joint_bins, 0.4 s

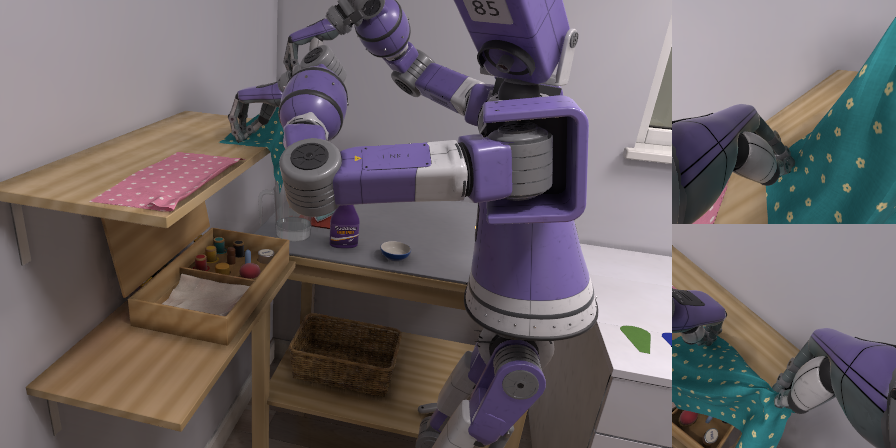R joints 104 47 -54 110 70 -97 46, 470 -165 483, 16 2 -99, 98 14 16, 0, tips 12 38 125, 21 49 125, 5 52 126, -12 42 119. L joints 87 18 -61 105 28 -100 64, 533 -6 382, 34 0 -94, -94 0 -34, 0, tips 14 -49 122, 21 -53 126, 5 -50 124, -13 -47 122. Torso joints 535. Base. Camera 98 1045 676, 20 -90 -40, -97 -24 6

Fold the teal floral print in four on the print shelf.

124 122 123 114 110 140 124 0 128 128 128 128 128 128 128 128 128 128 128 128 130 124 129 101 127 147 116 0 128 128 128 128 128 128 128 128 128 128 128 128 128 128 128 128
